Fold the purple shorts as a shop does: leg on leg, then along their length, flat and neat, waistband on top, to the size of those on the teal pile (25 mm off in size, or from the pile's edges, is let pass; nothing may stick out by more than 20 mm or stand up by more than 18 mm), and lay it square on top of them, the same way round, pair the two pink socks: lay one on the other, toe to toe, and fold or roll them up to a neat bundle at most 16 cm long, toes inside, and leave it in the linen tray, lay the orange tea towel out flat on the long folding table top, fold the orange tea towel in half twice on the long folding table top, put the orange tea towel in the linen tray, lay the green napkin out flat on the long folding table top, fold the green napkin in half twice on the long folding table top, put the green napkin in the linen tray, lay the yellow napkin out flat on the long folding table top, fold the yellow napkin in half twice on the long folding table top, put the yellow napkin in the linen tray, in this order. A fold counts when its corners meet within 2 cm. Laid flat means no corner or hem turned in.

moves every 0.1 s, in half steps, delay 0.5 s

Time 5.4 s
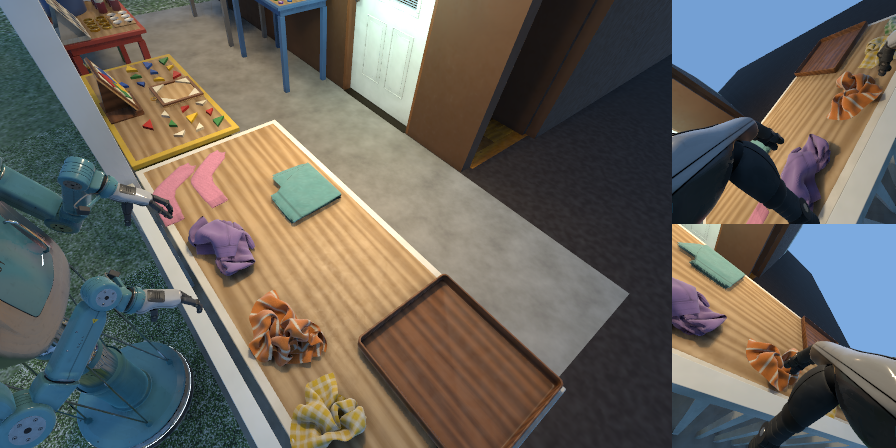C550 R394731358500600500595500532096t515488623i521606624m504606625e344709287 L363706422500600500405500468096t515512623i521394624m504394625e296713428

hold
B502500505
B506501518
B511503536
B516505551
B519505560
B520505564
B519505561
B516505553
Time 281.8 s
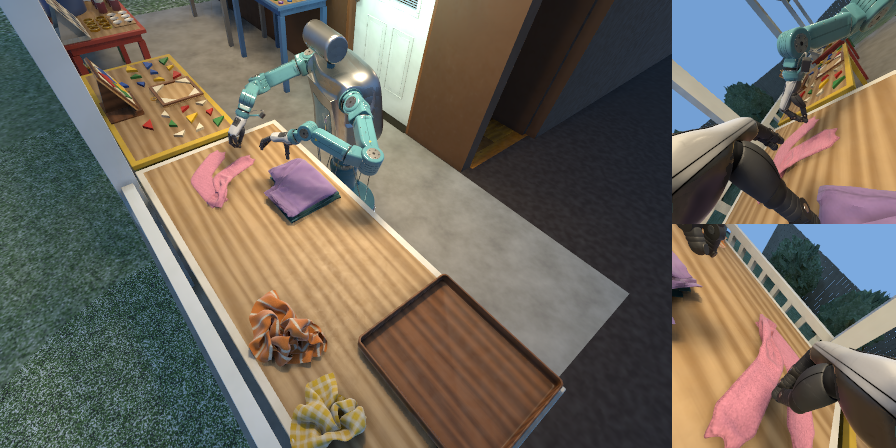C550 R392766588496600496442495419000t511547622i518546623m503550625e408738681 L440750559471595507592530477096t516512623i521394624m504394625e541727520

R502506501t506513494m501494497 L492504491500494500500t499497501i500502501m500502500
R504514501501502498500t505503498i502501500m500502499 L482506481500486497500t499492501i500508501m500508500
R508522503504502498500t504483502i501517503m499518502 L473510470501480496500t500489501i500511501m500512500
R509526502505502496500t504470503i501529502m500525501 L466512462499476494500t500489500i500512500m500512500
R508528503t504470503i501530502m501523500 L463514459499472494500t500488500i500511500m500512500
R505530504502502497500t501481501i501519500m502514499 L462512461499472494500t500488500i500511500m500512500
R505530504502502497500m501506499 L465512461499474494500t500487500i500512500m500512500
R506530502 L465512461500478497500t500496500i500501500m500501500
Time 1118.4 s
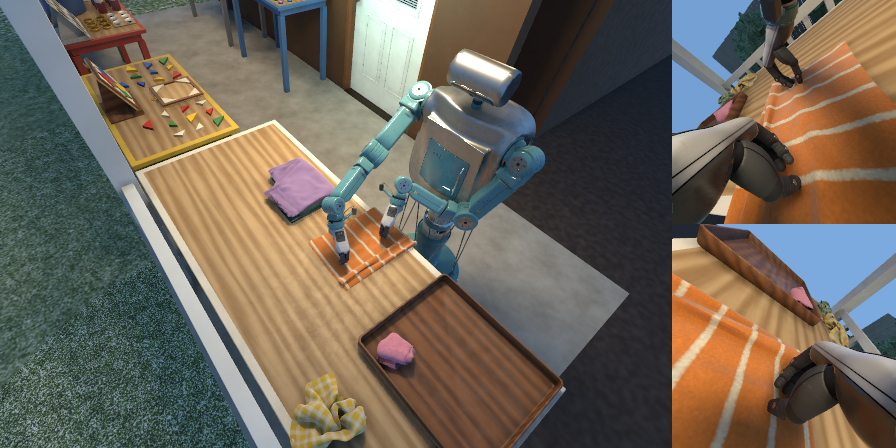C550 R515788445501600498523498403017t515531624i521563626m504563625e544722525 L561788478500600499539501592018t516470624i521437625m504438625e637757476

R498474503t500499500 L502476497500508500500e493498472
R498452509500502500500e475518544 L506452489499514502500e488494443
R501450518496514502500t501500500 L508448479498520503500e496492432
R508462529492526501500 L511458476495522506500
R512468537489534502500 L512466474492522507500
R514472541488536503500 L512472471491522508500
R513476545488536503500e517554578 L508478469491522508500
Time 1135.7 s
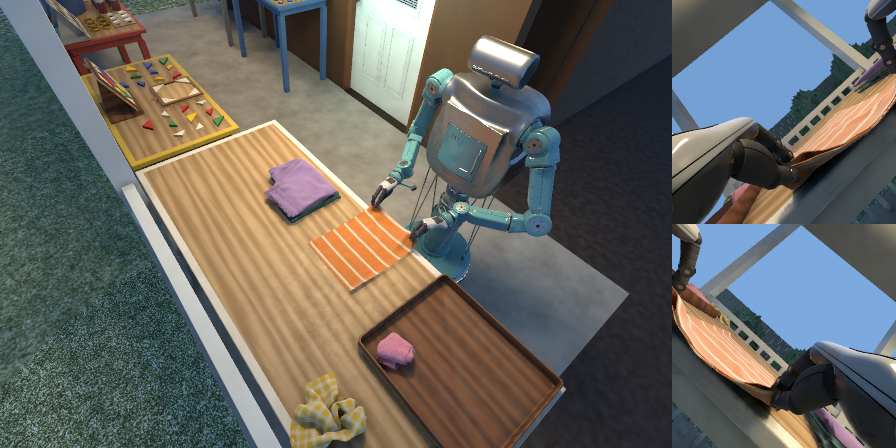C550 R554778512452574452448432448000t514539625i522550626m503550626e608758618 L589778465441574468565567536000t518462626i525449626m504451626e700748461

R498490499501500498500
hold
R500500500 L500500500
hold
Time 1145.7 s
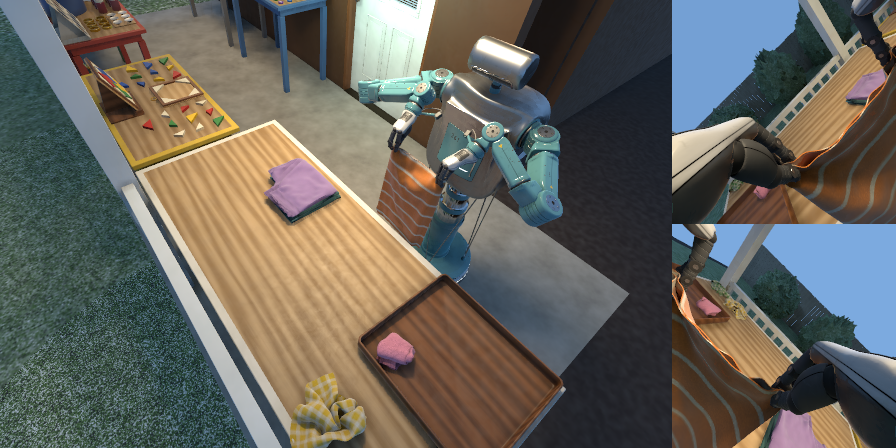C550 R563709519483597483432476431000t514539625i522550626m503550626e541694594 L598709473479597489586523546000t519461626i526449626m504452626e665696431

hold
hold
hold
hold
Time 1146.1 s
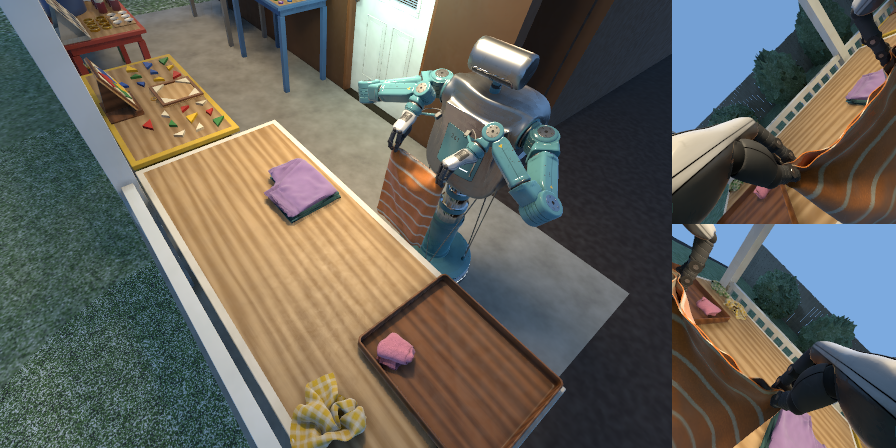C550 R563709519483597483432476431000t514539625i522550626m503550626e541694594 L598709473479597489586523546000t519461626i526449626m504452626e665696431

hold
hold
hold
hold
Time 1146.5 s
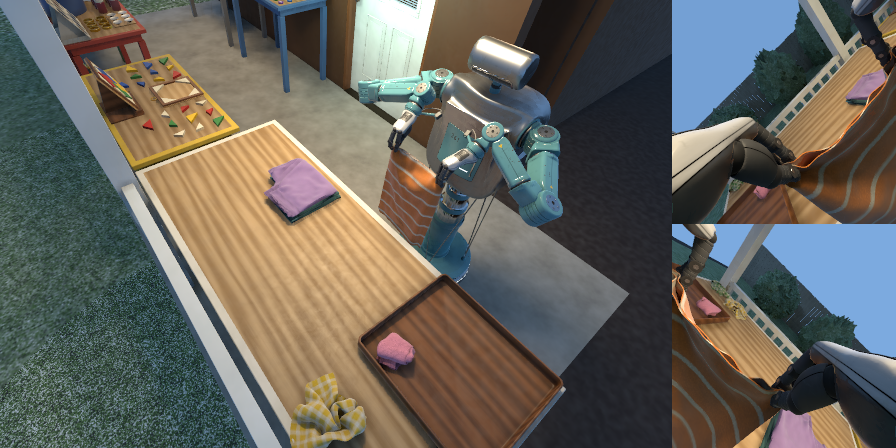C550 R563709519483597483432476431000t514539625i522550626m503550626e541694594 L598709473479597489586523546000t519461626i526449626m504452626e665696431

hold
R490500493 L490500493499500502500e508482496
R479500484499500502500 L479500484498500503500e513474492
R468502476498500503500 L469500474496500505500
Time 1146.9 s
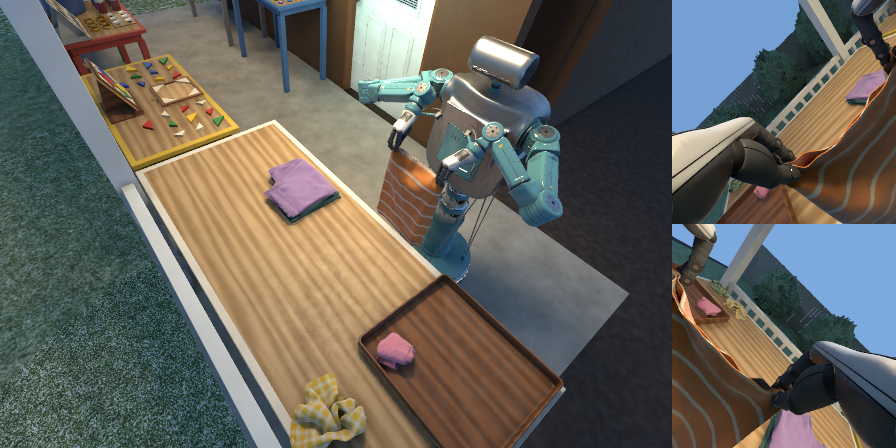C550 R563709519483597483432476431000t514539625i522550626m503550626e541694594 L598709473479597489586523546000t519461626i526449626m504452626e665696431

R460502470496500505500 L462502471496500505500
R458504469496498505500 L457502467496500505500
R457504470495498504500 L457502467497500508500
R456504469494500505500 L457502467496500509500
R457504467492500507500 L457504467496500509500
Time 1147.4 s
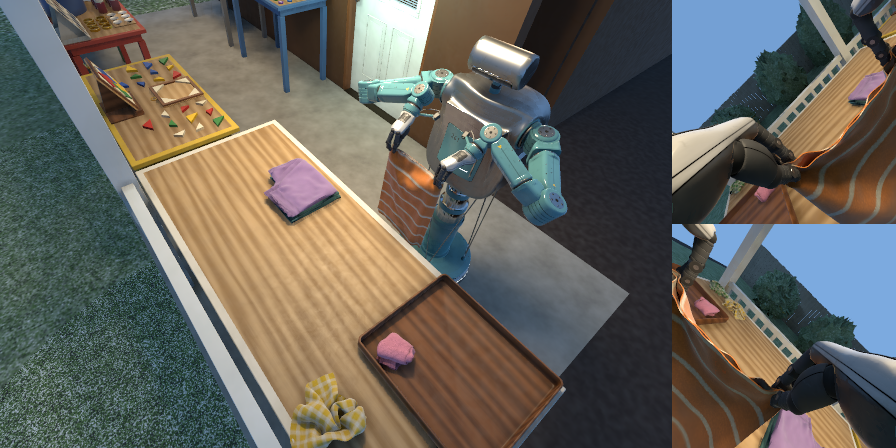C550 R560709516482597482432474431000t514539625i522550626m503550626e541695595 L595709470477597488585526546000t519461626i526449626m504452626e667693430

R458508469492500507500e502506504 L457508467496500509500
R457512470492500507500 L458510469496500509500
R457512470491500508500 L461512468496500509500
R460514470491500508500 L463514469496500509500
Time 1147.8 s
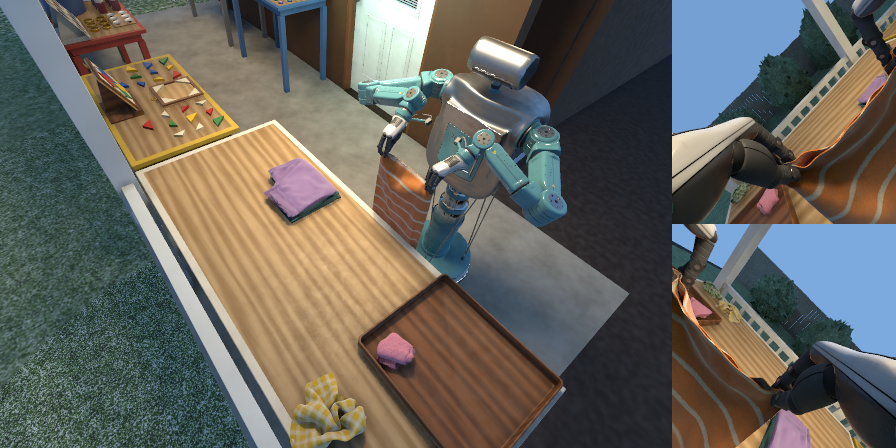C550 R550710509479595479433470432000t514539625i522550626m503550626e541697596 L585709463473595485584531545000t519461626i526449626m504453626e667695430

R463518469492500507500 L463518469494500511500
R463524469492500507500 L462522471494500511500
R463528469491500508500 L463526472496500509500
R463530472492500507500 L463530472496500509500
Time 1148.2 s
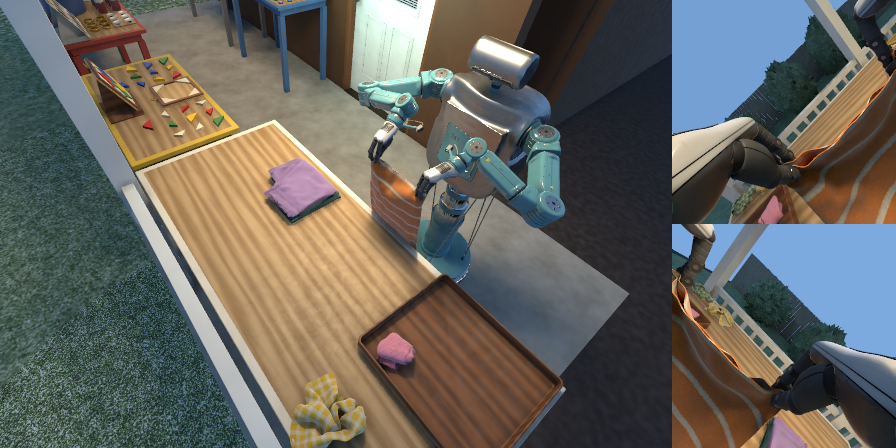C550 R541711503474593474435463433000t514539625i522550626m503550626e542699596 L576711456468593483582537544000t519461626i526449626m504453626e667697431

R466532475492500507500e504516498 L465532473496500509500
R468532476492500507500 L466534475494500508500
R468532476492500507500 L466536475494500508500
R467534478495500506500 L468538476497500508500
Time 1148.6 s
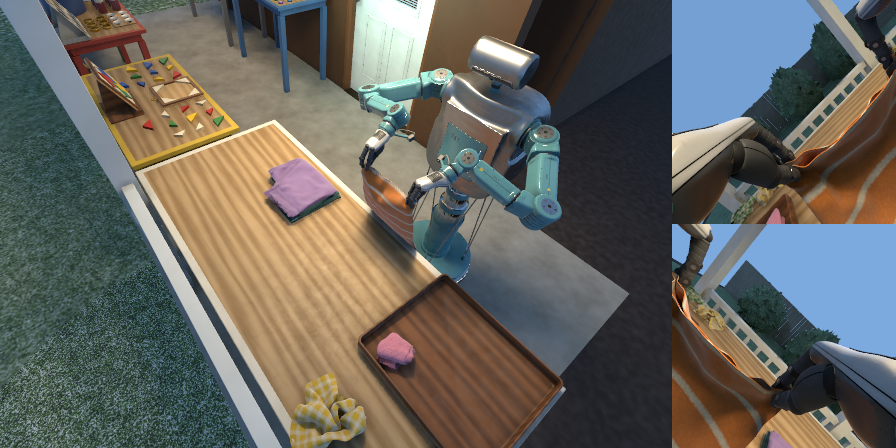C550 R533716496469590469437457436000t514539625i522550626m503550626e543703595 L568716450462590479579544543000t519461626i526449626m504453626e666702432

R467538478495500506500 L469536474497500508500
R468538476494500505500 L469536474497500508500
R470540477494500505500 L468538476496500509500
R470540477494500505500 L468538476496500509500
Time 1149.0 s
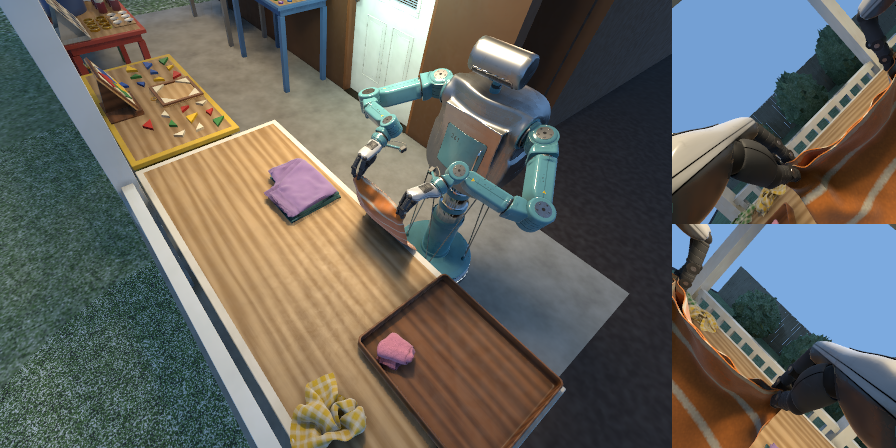C550 R526723491465587465439451438000t514539625i522550626m503550626e544707594 L561723444457587476577549541000t519461626i526449626m504453625e665706433

R472540481494500505500 L470540477497500508500e489518512
R472542484492500507500 L471540478497500508500
R475544484492500507500 L476542479494500508500
R478544483492500507500 L479542482496500509500
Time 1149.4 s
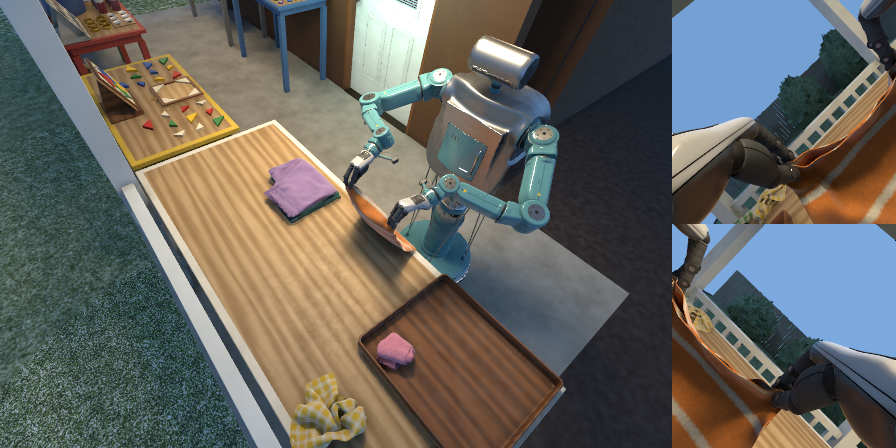C550 R519731486462584462441446440000t514539625i522550626m503550626e546712592 L554730439452584474574554540000t519461626i526449626m504453625e664711436

R484536485495500506500e511518488 L484534485497500508500
R490526490496500505500m502490495 L488526493496500505500
R494514495 L495514496
hold
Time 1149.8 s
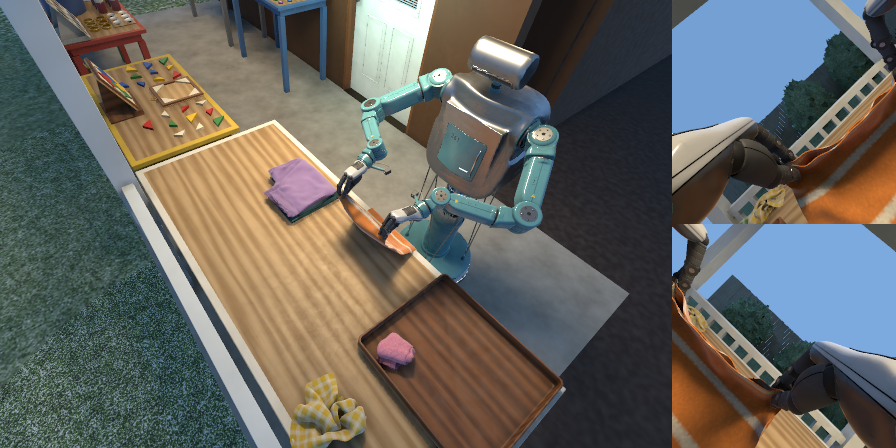C550 R513739482459581458443441442000t514539625i522550626m503550626e548717589 L547739434448580472571559538000t519461626i526449626m504453625e661716439

hold
hold
hold
hold
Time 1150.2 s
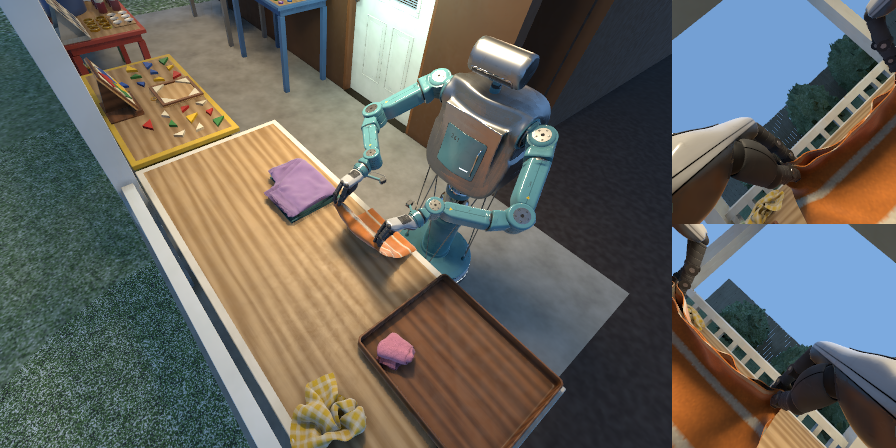C550 R510745479456578456445438444000t514539625i522550626m505550626e550720587 L545744432445578470569563537000t519461626i526449626m504453625e660720441

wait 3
R492500494499500502500 L491500496
R481498488 L483500490500500503500
R478498483497498500500 L478502486
R476498485497500500500 L478502483
R478500483498500503500 L476500485500500503500
R478500486498500503500 L479500484
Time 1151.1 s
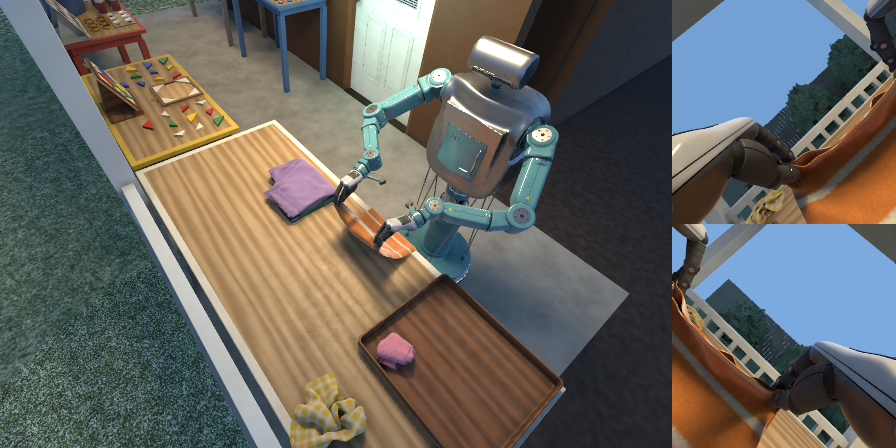C550 R510745479456578456445438444000t514539625i522550626m506550626e550720587 L545744432445578470569563537000t519461626i526449626m504453625e660720441

R486500492 L487500490499500502500
hold
hold
hold
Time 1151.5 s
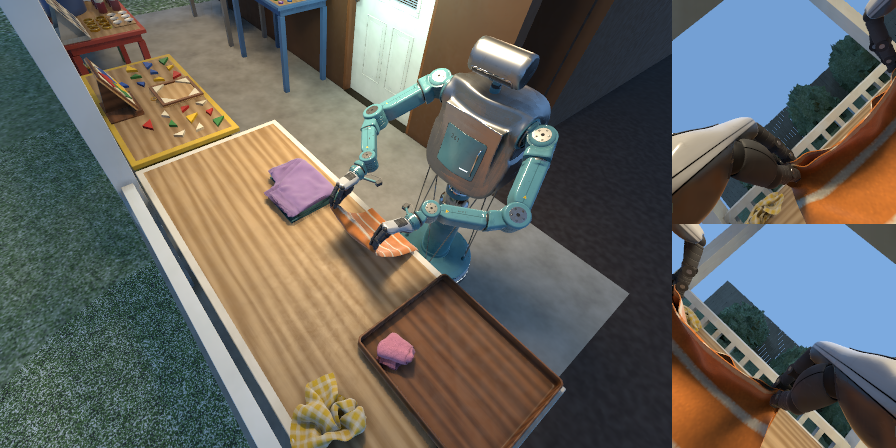C550 R505745476455577455446436445000t514539625i522550626m506550626e551720583 L540745429444577470568564537000t519461626i526449626m504453625e656720443

hold
hold
R500500500
hold
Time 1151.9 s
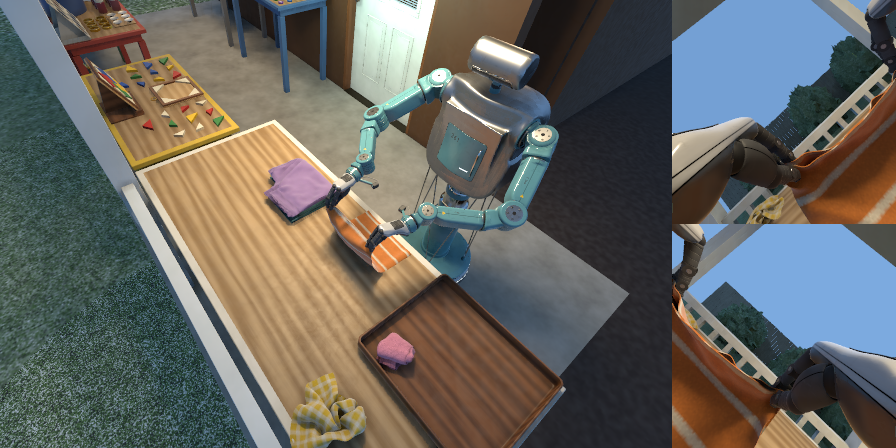C550 R503745474455576454447435445000t514539625i522550626m506550626e551720582 L538745427443576470567564536000t519461626i526449626m504453625e654720444

hold
hold
hold
R504508501500502500500 L500512500500502500500
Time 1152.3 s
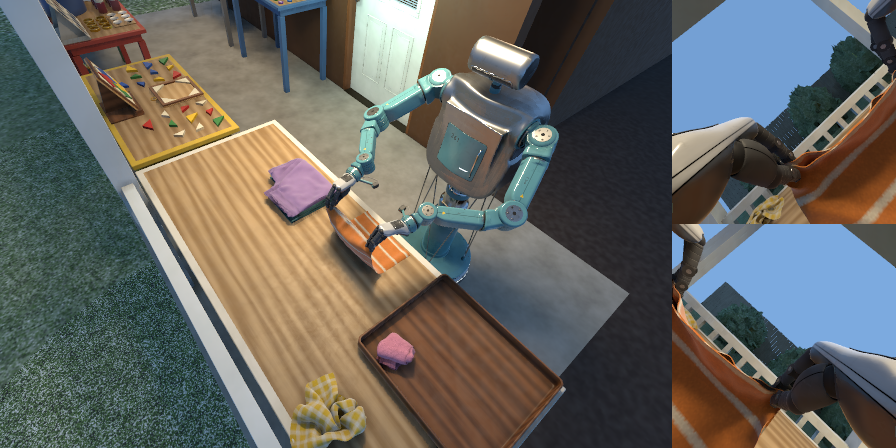C550 R503745474455576454447435445000t514539625i522550626m506550626e551720582 L538745427443576470567564536000t519461626i526449626m504453625e654720444

R508518503500504500500 L500524503
R514528508500504500500 L502532507500502500500e502510504
R519532514500504500500 L506532509499502502500
R526532519e508520519 L515530514499502502500
R530528520499502502500 L527528520499502502500
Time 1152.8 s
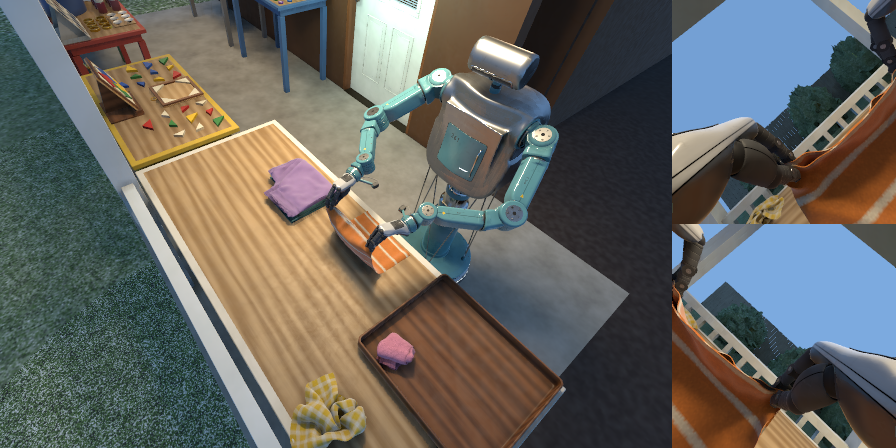C550 R503745474454576454446435446000t514539625i522550626m506550626e552720582 L538745427443576470567564536000t519461626i526449626m504453625e654720444

R533524522498500503500 L534522521
R533524522 L538522523499500502500
R535520524498500503500 L536520525499500504500
R535518524 L535520527
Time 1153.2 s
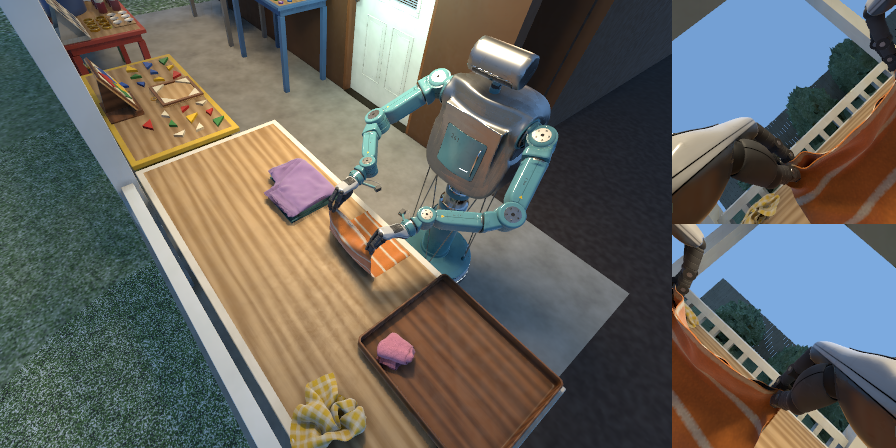C550 R507751477453576455445435447000t514539625i522550626m506550626e554725584 L539752429442576471568565535000t519461626i526449626m504453625e656723445

R536516525e507514528 L535516527498500503500
R535516527499500502500 L536516525
R535518527498500503500 L536518522499500502500
R535518524 L534520521500500503500
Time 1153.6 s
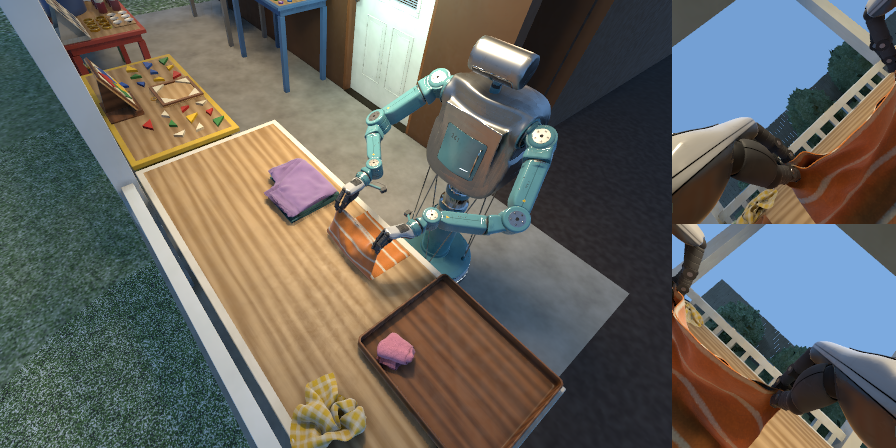C550 R514756482452575454446433448000t514539625i522550626m506550626e556730589 L547757434441575470567566534000t519461626i526449626m504453625e663729445

R532520521498500503500 L530522520499500504500e526514505
R530524520 L527524520498500503500
R528530519497500500500 L527528520
R527532518497500500500e514514515 L529532522499500502500
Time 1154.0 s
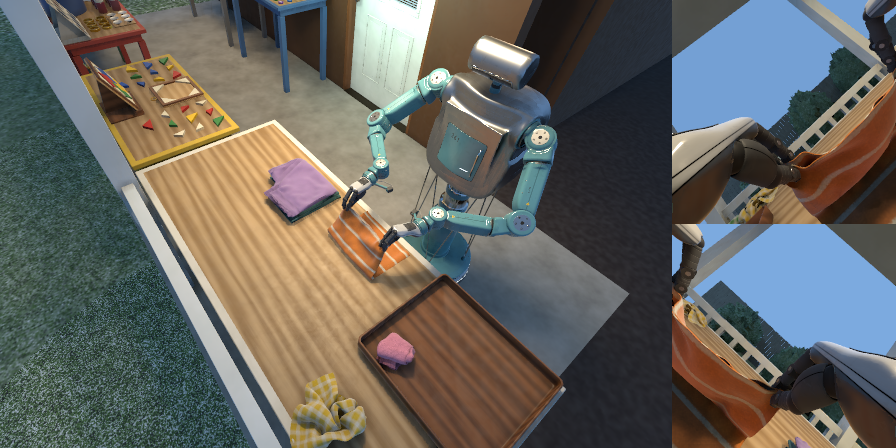C550 R521760487451573453447432449000t514539625i522550626m506550626e558734595 L554760439439573470565568533000t519461626i526449626m504453625e670733446

R527534518498500503500 L527534520499500504500
R527534518 L527534520
R526536519499500502500 L527534520499500502500
R526536519499500502500 L527534518499500502500
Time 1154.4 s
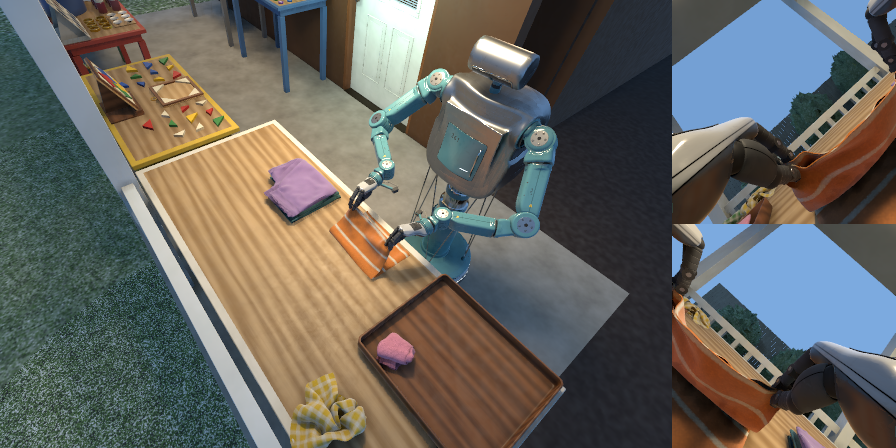C550 R528764491450572452448430450000t514539625i522550626m506550626e562738600 L560765444438572469564570533000t519461626i526449626m504453625e676736448

R526536519499500502500 L525536516
R525534516 L524534515
R520528513 L518528513e510508507
R514520508 L513520510
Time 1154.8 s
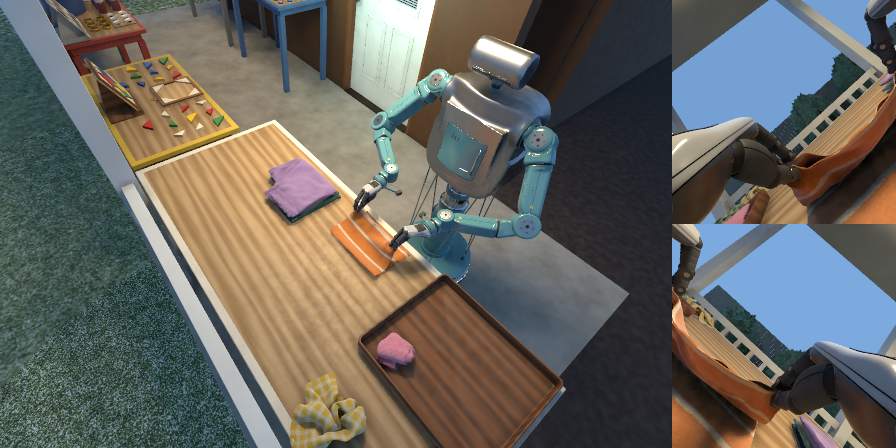C550 R533771495449570451449429452000t514539625i522550626m506550626e565741603 L566772448436570468563571532000t519461626i526449626m504453625e681740451

R508510503
hold
R500500500
hold
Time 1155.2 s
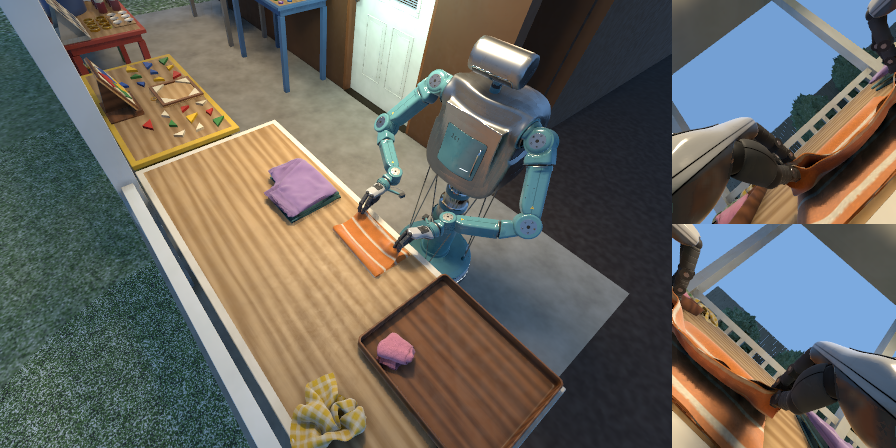C550 R538778499448570450450428452000t514539625i522550626m506550626e569744605 L571779451436570468562571532000t519461626i526449626m504453625e684743454

L500500500
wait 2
R503502502 L504502501
R507504508 L509504502
R512508511e500498507 L512506507
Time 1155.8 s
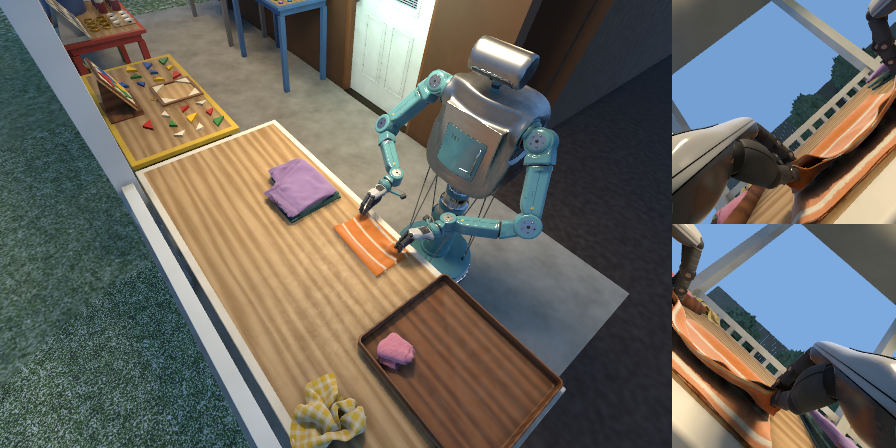C550 R539780499448570450450428452000t514539625i522550626m506550626e570745605 L572780452436570468562571532000t519461626i526449626m504453625e685743454

R513508512 L514506511499500502500
R514510511 L516508512
R517512510 L517510510
R516512509 L516510509
R516514509 L514510508
R511512508 L511508508
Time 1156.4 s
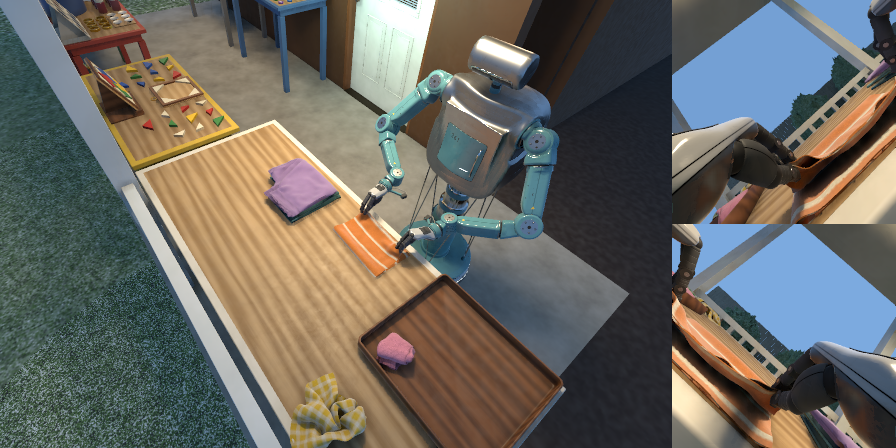C550 R541781501448570450450428452000t514539625i522550626m506550626e570745607 L574781453436570468562572532000t519461626i526449626m504453625e687744454

R508508506 L508504506
hold
R502502501 L502500501
hold
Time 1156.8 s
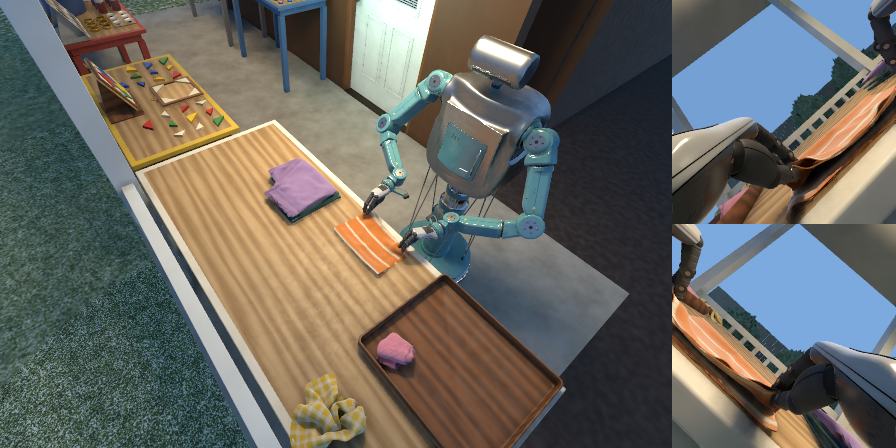C550 R544783503448570450450428452000t514539625i522550626m506550626e572746608 L577783455436569468562572532000t519461626i526449626m504453625e689745455

hold
hold
R495492496 L498494496
R489484494 L493488492498498499500
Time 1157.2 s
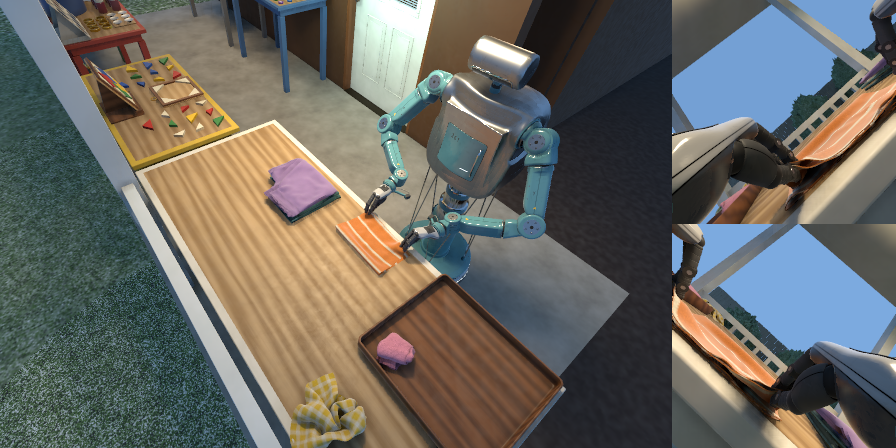C550 R545785504448570450450428452000t514539625i522550626m506550626e573746609 L578784456436569468562572532000t519461626i526449626m504453625e690745456

R484478491 L487480488
R483474490 L484476485
R480470487502500501500 L482476484
R480470487 L480476483e484488485
R478472483 L473472482
R472472481 L472472481
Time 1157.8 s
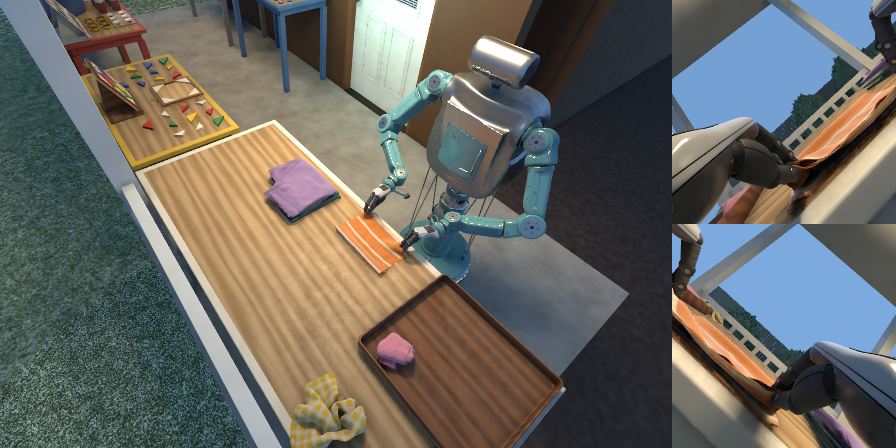C550 R544782503448570451449428452000t514539625i522550626m506550626e571746608 L577781454436570467562572532000t519461626i526449626m504453625e689744455

R468474479e479484484 L470472480
R470474480 L471474478
R476478482 L476478482
R484484488 L484484488
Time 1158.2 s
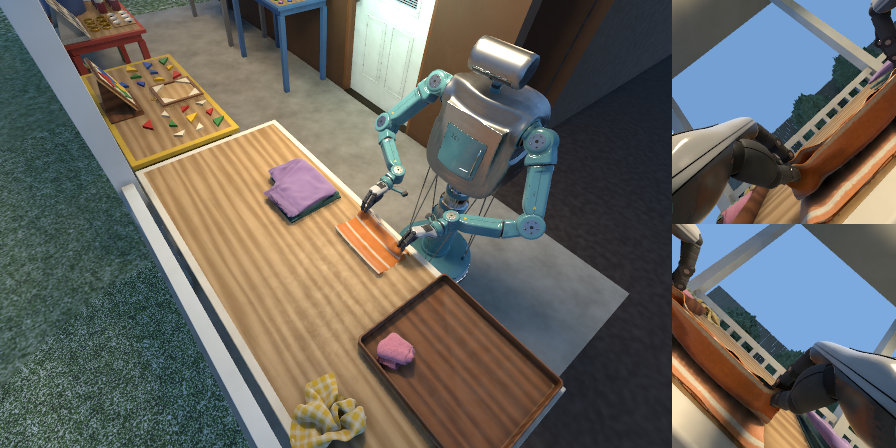C550 R539776500448570451450428451000t514539625i522550626m506550626e569744607 L573776451436570467562572532000t519461626i526449626m504453625e686742452

R495496496 L495496496
R505510504 L505508504
R513522510 L516522509
R519530514 L520532513
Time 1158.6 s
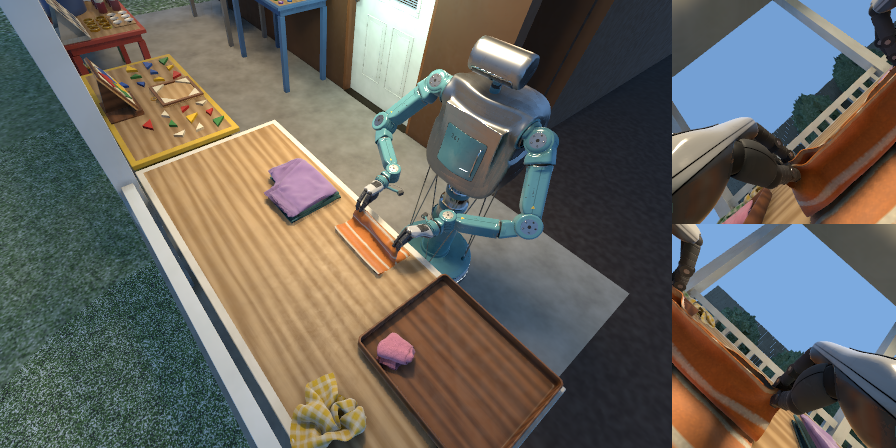C550 R533771496448570451450428451000t514539625i522550626m506550626e565741603 L567771447436570467562572532000t519461626i526449626m504453625e682740451

R525534516 L524538515e516510509
R527536518 L525536516
R524532518 L524532515
R522528517 L522528517
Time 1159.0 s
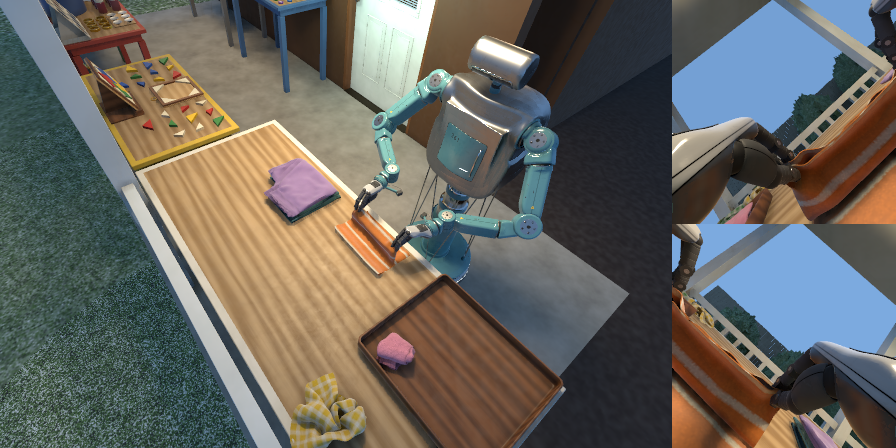C550 R534772496448570451450428451000t514539625i522550626m506550626e566742603 L567772447436570467562572532000t519461626i526449626m504453625e682741451

R521524516e508504509 L521524518
R519522514 L522522517
R514520511 L518518513
R510516507 L514510508
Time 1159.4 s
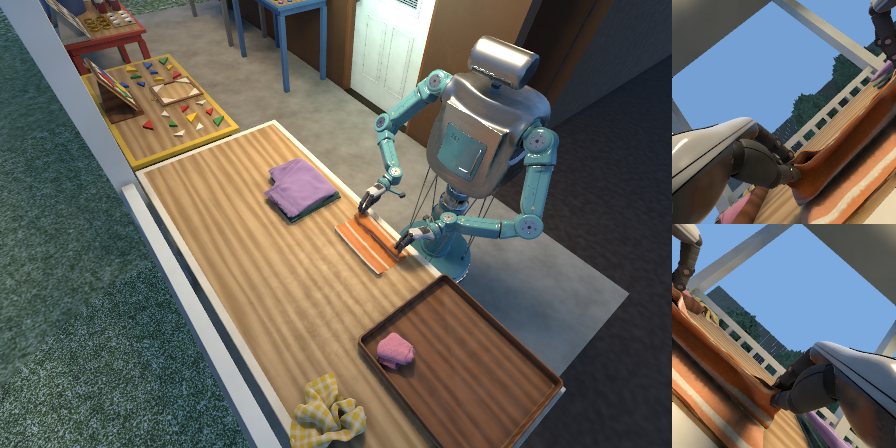C550 R539779499448570451450428451000t514539625i522550626m506550626e569745606 L572779450436570467562572532000t519461626i526449626m504453625e685743453

R505508504 L508504506
L503502502
hold
hold
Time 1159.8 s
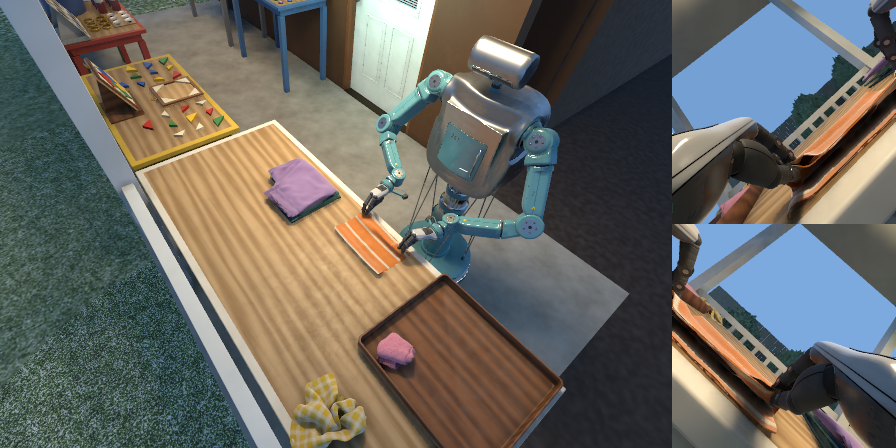C550 R543784502448570451450428451000t514539625i522550626m506550626e571746607 L577784454436570467562572532000t519461626i526449626m504453625e688745456

hold
R500496500 L501498498
R499494502t503522491i497488495m499494496 L501496498t499478491i494511495m500504497
R499494502t502506496i499505500m498505498 L501494498t497494496i495499498m500493499
R499494502t501492499i499513500m499512499 L501494498t497508499i498489500m500483501
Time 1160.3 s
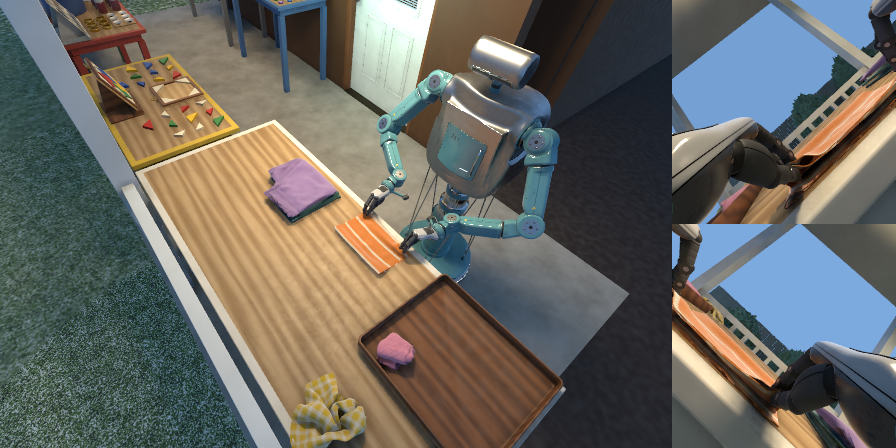C550 R543785503448570451450428451000t514539625i522550626m506550626e572746608 L578784454436570467562572532000t519461626i526449626m504453625e689745456

R499494502t501489499i501515500m500514499 L501492498t498511499i499487499m500483500
R500496500t501487501i500512499m500512501 L501494498t498512500i499488500m500487500
Rt500494500i500505499m500506500 L500496500t499506500i499495500m500495500
Rt500498500m500501500 Lt500502500i500499500m500499500
R500498500i500499500
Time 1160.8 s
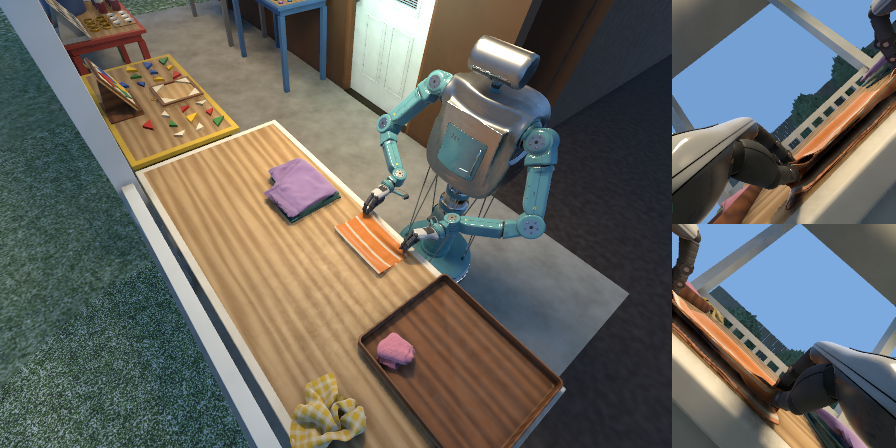C550 R543784503448570451450428451000t514539624i521554626m504553625e572746608 L578784454436570467562572532000t517461625i522446626m504449625e689745455

Lm500501500
hold
hold
R501502506 L510500497
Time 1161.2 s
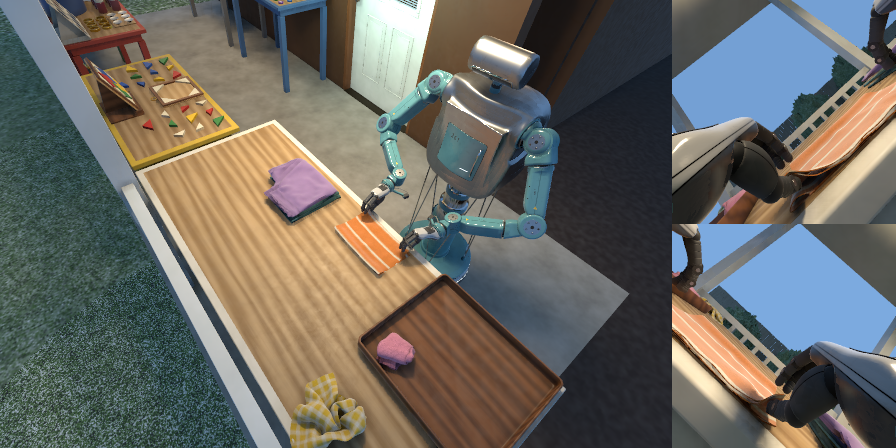C550 R543783503448570451450428451023t515528624i521566625m504566625e572746608 L578783454436570467562572532023t515472624i521434625m504434625e690744455

R502502514 L518500493
R503502522 L526502492
R505502526 L530502493
R508500529 L534500495
R513498530 L532498497
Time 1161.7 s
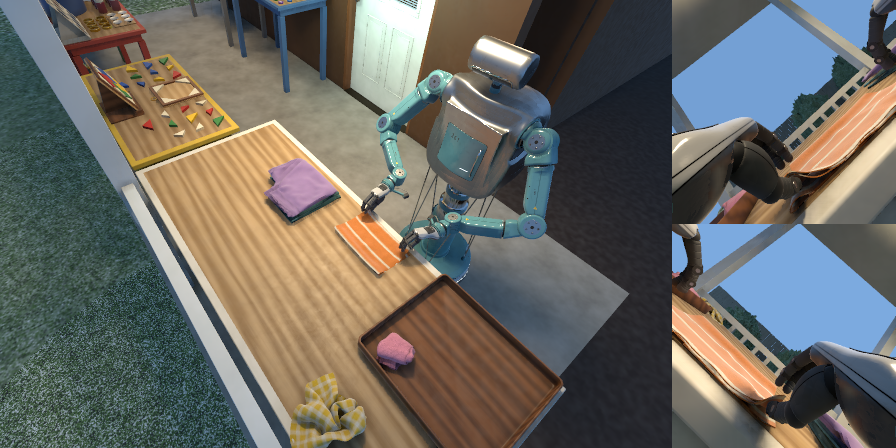C550 R543783503448570451450428451023t515528624i521565625m504565625e571746609 L578783454436570467562572532023t515472624i521434625m504435625e690744455

R516498529 L533496502e526486489
R520498527 L532494504
R516496522 L526494505
R512496517 L519496504
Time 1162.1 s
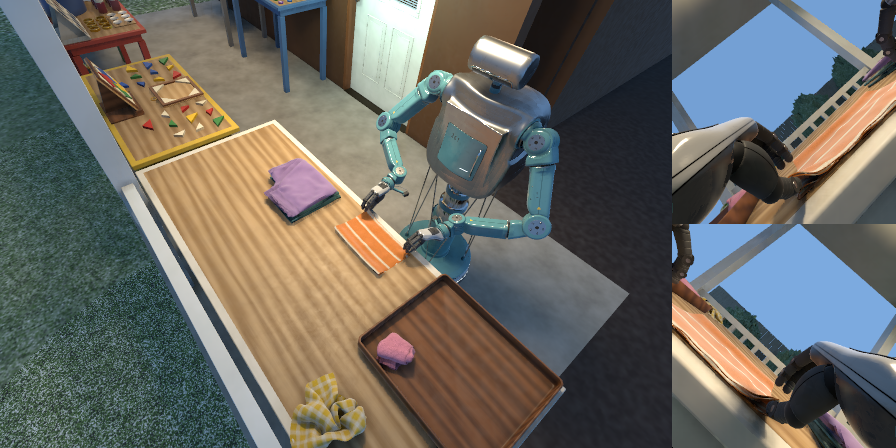C550 R544783508448570451450428451023t515528624i521565625m504565625e572745613 L584783453436570467562572532023t515472624i521434625m504435625e696743454

R506498509
hold
hold
hold
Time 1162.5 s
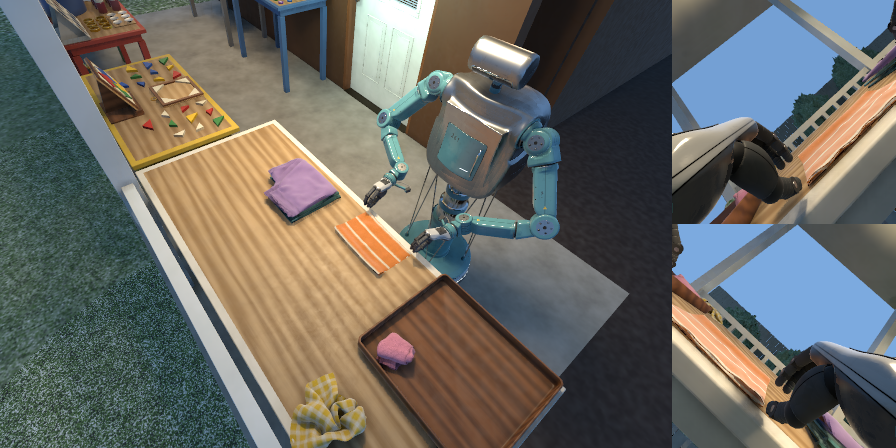C550 R548783514448570451450428451023t515528624i521565625m504565625e573744619 L590782453436570467562572532023t515472624i521434625m504435625e701740452

R498486493505498494500t500502500i500499500m500498500e481488498 L491486498503502492500t500497500i500502500m500502500
R492472487512496487500m500499500 L481472496508504483500m500501500
R484464475520492480500t501509498i500495499m500498499 L468462496514506475500t501489497i500506498m500503499
R482462467525490476500t500500501i500500501m500501500 L460462497517508468500t500498500i500501500m500501500
